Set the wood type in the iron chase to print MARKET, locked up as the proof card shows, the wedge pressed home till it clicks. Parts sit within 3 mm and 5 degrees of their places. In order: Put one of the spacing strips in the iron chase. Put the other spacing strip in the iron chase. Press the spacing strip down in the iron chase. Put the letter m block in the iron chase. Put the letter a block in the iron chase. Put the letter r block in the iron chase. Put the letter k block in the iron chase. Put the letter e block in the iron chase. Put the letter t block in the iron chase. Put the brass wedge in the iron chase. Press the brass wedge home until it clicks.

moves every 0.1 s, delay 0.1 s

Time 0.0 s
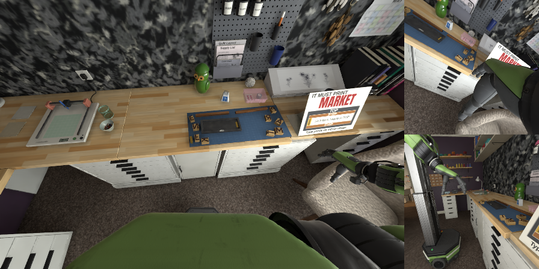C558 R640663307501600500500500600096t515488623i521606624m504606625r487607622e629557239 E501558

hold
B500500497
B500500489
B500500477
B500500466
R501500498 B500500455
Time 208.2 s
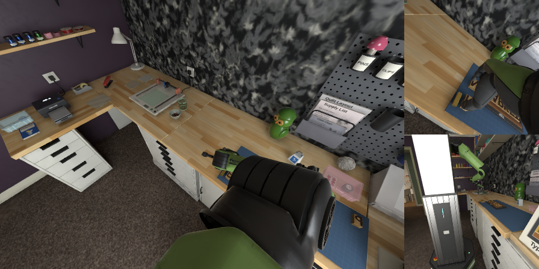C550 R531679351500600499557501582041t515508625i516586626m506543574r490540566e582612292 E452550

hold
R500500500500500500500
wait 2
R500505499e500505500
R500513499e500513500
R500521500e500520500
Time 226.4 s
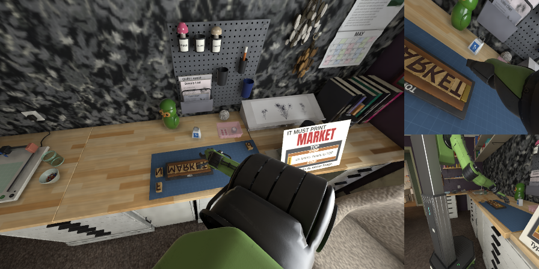C550 R508699362501600500484500599000t550581588i516582629m504570617r486580618e566624289 E452550

Rt472464494m502474461r504460448
Rt483479494
Rt491491498i500497499m501498493
Rt496498497m500500496
R501501499t498499498m500500497
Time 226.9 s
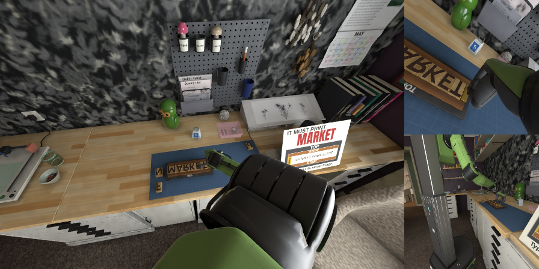C550 R508699362501600500484500599000t522544583i517548625m506543576r490540567e566624289 E452550

R502503498
R502503498t499500498
hold
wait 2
R500501499
hold
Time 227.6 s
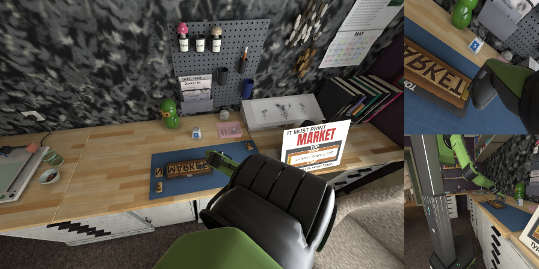C550 R509700361501600500484501599000t521544580i517547624m506543574r490540567e567624289 E452550

R500502500e501503500
R500503500
R500504500
R500504500e500504500
R500504500e501505500
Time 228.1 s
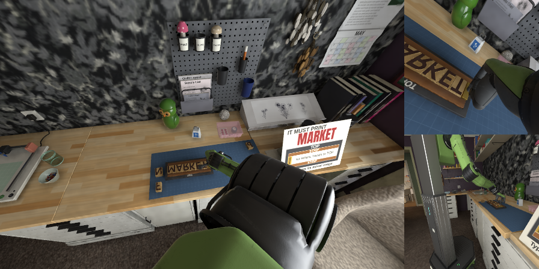C550 R509701361501600499484501599000t521544580i517547624m506543574r490540567e566625289 E452550

R500503500e501505500
R500503500e500503500
R500504500e500503500
hold
Ri500503501
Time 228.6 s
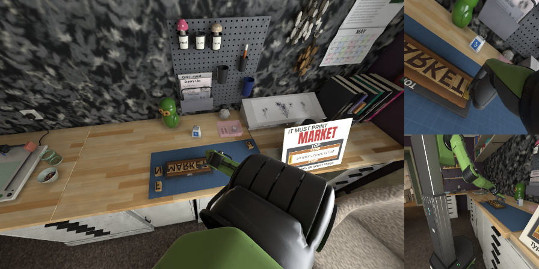C550 R509699361501600500484500599000t521544580i518546624m506543574r490540567e567624289 E452550

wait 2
R500501499i499504501
R500496499e499494499
R500488500i499504501e499485499
R500478500i499503501e500479500
R500472500i500502501e502476501
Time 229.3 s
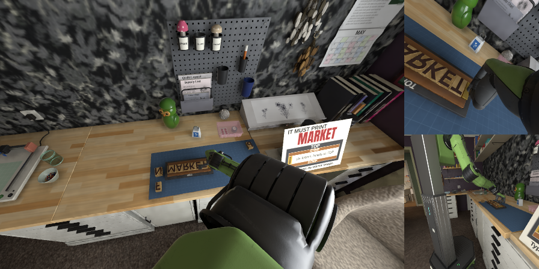C550 R509700361501600500484501599000t521544580i517547624m506543574r490540567e567623289 E452550

R500474500i500501500e502476501
R500476500e501477500
R500478500e500478500
R500478500e500478500
R500479500e500478500
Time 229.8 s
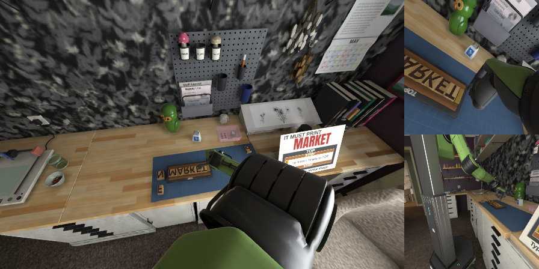C550 R509699361501600500484500599000t521544580i517548624m506543574r490540567e568622289 E452550

R500483500e498480499
R500490500e497487499
R500497500
R499500500
hold
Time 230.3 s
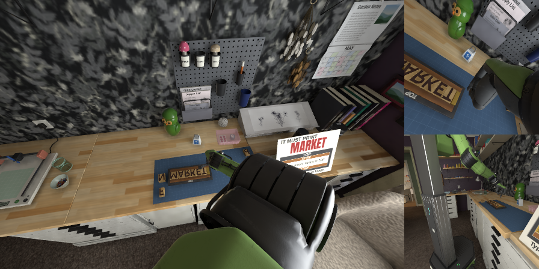C550 R509700361501600499484501599000t521544580i517548624m506543574r490540567e567624289 E452550

hold
Ri500497499
Rt500501503i500501501m500500501
Rt499497520i499518504m499501513r500499506
Rt497479539i500540504m498513534r499503528
Rt495455539i502550499m498544546r498532551
